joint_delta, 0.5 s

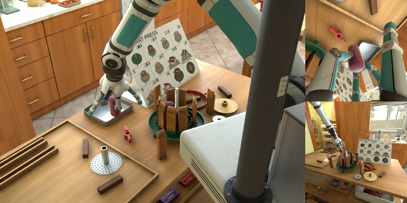R joints -28 41 102 -33 21 61, 631 243 162, 37 -3 -93, 93 -7 37, 38, tips 0 -27 146, 100 -32 140, 16 22 146, -16 22 146, -90 -29 145. Torso joints 830. Base. Camera -372 504 847, 77 -32 -56, -40 -92 -3

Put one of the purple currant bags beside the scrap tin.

R478618428399494689485t500512494i501500500m492491495r508492496l499500499 B500500500
